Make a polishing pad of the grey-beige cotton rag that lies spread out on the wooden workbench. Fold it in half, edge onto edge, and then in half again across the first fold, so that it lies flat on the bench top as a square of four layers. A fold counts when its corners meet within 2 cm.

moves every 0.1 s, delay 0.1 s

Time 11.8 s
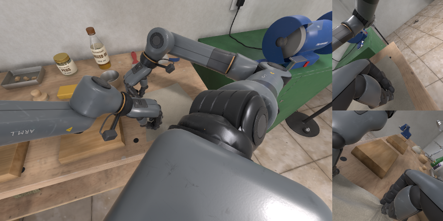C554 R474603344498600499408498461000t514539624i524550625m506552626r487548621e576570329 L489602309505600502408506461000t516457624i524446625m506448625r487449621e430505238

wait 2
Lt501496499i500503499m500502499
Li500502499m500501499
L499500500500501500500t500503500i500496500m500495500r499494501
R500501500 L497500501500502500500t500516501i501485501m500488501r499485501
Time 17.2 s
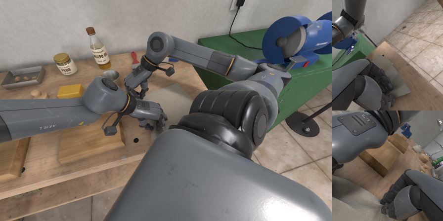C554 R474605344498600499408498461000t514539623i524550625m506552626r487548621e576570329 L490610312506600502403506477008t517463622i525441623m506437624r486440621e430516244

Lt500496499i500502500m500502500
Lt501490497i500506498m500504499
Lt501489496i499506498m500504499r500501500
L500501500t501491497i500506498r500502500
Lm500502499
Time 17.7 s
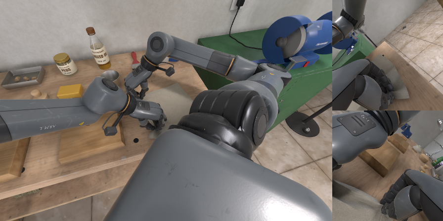C554 R474605344498600499408498461000t514539623i524550625m506552626r487548621e576570329 L490610312506600502403506477000t518458620i524443623m506441623r486442621e429516244

Lm500502500
L500501500t501492497r500501500
Li499506498m500503499
Li499507498m500503499r500501500
hold
Lt501491497
Lt502487495i499509497m500504499r500501500
L500500500t503476488i499516493m500507497
R500499500 L500499500t504473486i499518492m500508496r500501500
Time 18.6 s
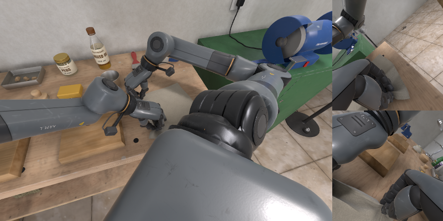C554 R474605344498600499408498461000t514539623i524550625m506552626r487548621e576570329 L490610312506600502403506477000t517457620i524443623m506444623r487445621e429516244

L500495499m500507497r500501500
R500498500 L499490499t505474486i498519492m500507497r500501500
R500496500 L498488499m500508497r500502500
R500495500 L498489499
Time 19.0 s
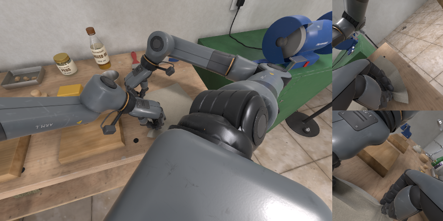C554 R474605344498600499408498461000t514539623i524550625m506552626r487548621e576570329 L490608312506600502403506477000t516455620i524444624m506444623r487446621e429515243

R500494500 L496489500t506473485i498520491m500509497r500502500
R500494500 L495489499
L497493499i498520491
Lt506472485i498521491m500509496r500501500
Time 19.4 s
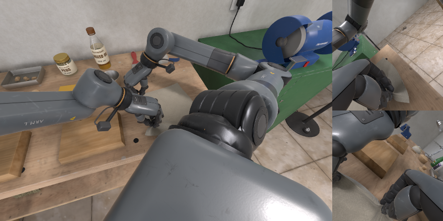C554 R474603344498600499408498461000t514539623i524550625m506552626r487548621e576570329 L488603311506600502403506477000t516455621i524444624m506445623r487448621e429512241

Lt506472484
Lt506471484i498521490r500501500
Li498521490m500510496r500501500
R497498499 L497498499500499500500r500501500
R487492498500500499500 L486491498499494502500r500501500
R475485497501499499500 L474484496499488503500t506470483
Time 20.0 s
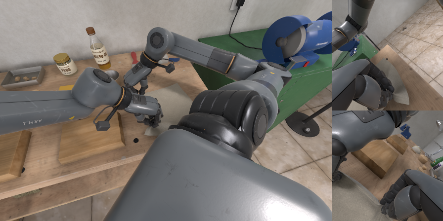C554 R473602344498600499408498461000t514539623i524550625m506552626r487548621e576569330 L488603311506600502403506477000t516456621i524445624m506446624r487449621e429511240

R467484496501498499500 L467484494499487503500m500510495r500501500
R465487496 L464487494499489503500
R464491496500499499500 L464491494499494502500
R467494497 L466494495499498501500i498522489
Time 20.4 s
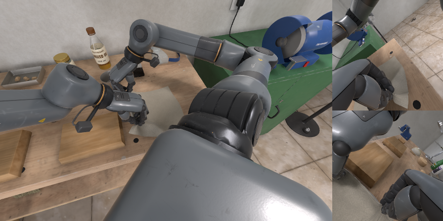C554 R459596343500600500409500459000t514539623i524550625m506552626r487548621e562560343 L473596309501600501409501459000t516455621i524445624m506446624r487450621e425502230

R479497499 L479497496
L492499498
hold
hold
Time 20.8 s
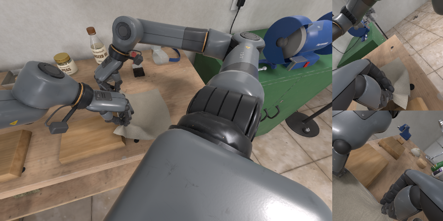C554 R452595342501600500409501459000t514539623i524550625m506552626r487548621e558557346 L466595308501600500409500459000t516455621i524445624m506446624r487450621e423502228

hold
hold
R498500499
hold
